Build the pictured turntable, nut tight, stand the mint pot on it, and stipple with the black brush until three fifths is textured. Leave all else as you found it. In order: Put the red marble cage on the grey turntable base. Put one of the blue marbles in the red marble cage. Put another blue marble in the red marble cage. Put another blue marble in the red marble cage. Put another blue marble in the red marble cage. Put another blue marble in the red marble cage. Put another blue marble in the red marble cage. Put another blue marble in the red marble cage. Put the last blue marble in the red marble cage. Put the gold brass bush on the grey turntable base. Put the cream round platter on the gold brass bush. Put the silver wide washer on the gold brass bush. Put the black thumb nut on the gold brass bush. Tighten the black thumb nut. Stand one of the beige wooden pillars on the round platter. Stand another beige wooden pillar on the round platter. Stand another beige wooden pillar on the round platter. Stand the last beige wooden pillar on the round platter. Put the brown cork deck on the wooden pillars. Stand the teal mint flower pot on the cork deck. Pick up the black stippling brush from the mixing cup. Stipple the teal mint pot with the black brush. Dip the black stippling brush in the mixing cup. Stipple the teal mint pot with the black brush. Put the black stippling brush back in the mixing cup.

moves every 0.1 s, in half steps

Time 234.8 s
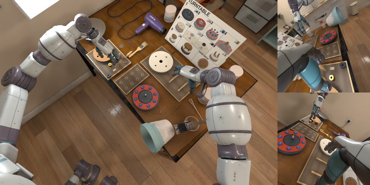C570 R556695340500600500440500580119t521486651i530630653m506630654e566643209 L446707387500600500411500545074t521489653i533395655m509395655e340677336

L496506502500490500500t500489500i500511500m500511500e482498496
L496506502500492500500t500490500i500511500m500511500
L498506502500492500500t500499500i500501500m500501500
L498508500500490498500t500492499i500504499m500504499
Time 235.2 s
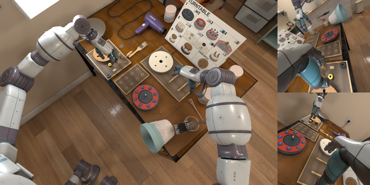C570 R556695340500600500440500580119t521486651i530630653m506630654e566644209 L445708387499600500408500540051t522478653i533407655m509406655e337677336

L498508502502490498500t500501500i500503500m500502500
L498516502502492500500t500497500i500508500m500507500
L498526502500494500500t500496500i500509500m500509500
L500534502t500492500i500505500m500510500
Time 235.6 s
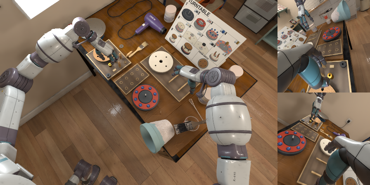C570 R556695340500600500440500580119t521486651i530630653m506630654e566643209 L445711387500600500406500534043t522475653i533413655m509411654e335679335

L500534502500498500500t500490500i500505500m500505500
L500530500t500497500i500504500m500503500
L500526498t500497500
L500516500t500498500m500502500
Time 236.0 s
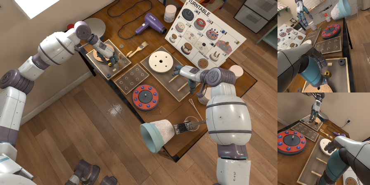C570 R556695340500600500440500580119t521486651i530630653m506630654e566643209 L445718387500600500406500533029t522468653i533418655m509418654e334681334

L500512500t501490498i500504499m500505499
Lt500499500i501500500m500501500
Lt500496499i500502499m500502499
Lt499503501i500498501m500498501
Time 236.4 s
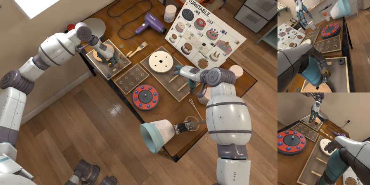C570 R556695340500600500440500580119t521486651i530630653m506630654e566643209 L445719387500600500406500533023t522464653i533420654m509420654e334682334

hold
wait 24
L500502500
L500506502
L498510502
